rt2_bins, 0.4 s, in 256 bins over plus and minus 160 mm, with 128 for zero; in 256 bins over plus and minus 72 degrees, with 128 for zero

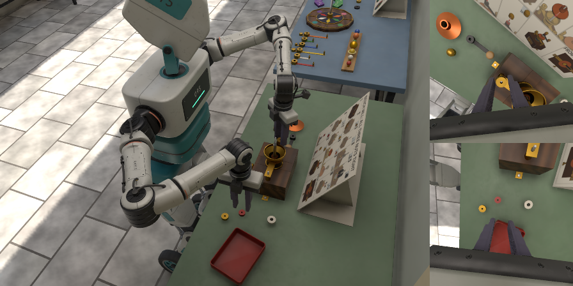R 393 -240 128, 0 0 -100, 100 2 0, 32. L 429 93 130, 0 0 -100, 73 -68 0, 32. Base. Camera 650 -856 1093, -33 62 -71, 92 39 -8

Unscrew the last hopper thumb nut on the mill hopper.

0 128 128 128 128 128 128 191 129 128 128 128 127 37 191 128 128 128
